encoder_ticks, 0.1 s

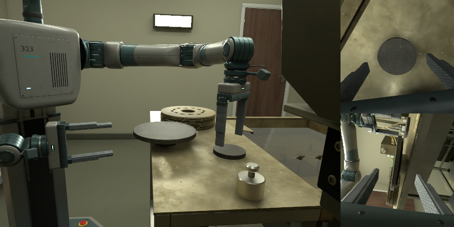R joints 3 32 -41 136 -139 24 -102, 427 41 37, 47 88 0, 0 0 -100, 81. L joints 91 36 -89 75 90 -92 39, 719 283 57, -1 0 -100, 0 -100 0, 128. Torso joints 689. Camera 988 -345 272, -62 76 -22, 77 64 2
2085,2410,1579,3597,462,2324,891,81,3080,2463,1037,2902,3075,1004,2488,128,689

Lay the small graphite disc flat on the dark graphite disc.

2086,2410,1579,3597,463,2323,891,81,3047,2463,1040,2906,3050,1029,2491,128,689
